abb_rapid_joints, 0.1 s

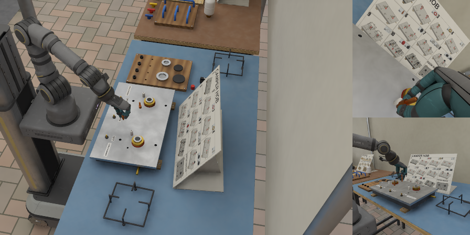R joints 31 -24 6 130 18 39 -25, 379 -99 127, 0 0 -100, 98 -18 0, 3, tips 14 27 104, 15 46 105, 5 38 53. Torso joints 461. Base. Camera 713 -1008 1229, -9 65 -76, 98 17 3
MoveAbsJ [31.1,-24.3,5.8,130.4,18.2,38.9,-25.2], vmax, fine, tool0;
g_MoveTo 2.7;
Set_thumb [14.5,26.7,104.4];
Set_index [14.8,46.0,105.4];
Set_middle [5.3,37.9,52.7];
Set_torso [460.9];
Set_base [0.0,0.0,0.0];

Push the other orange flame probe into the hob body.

MoveAbsJ [34.0,-17.6,3.3,126.2,16.6,36.4,-25.0], vmax, fine, tool0;
g_MoveTo 0.0;
Set_thumb [15.9,36.7,101.3];
Set_index [15.4,36.6,101.7];
Set_middle [5.3,38.0,52.6];
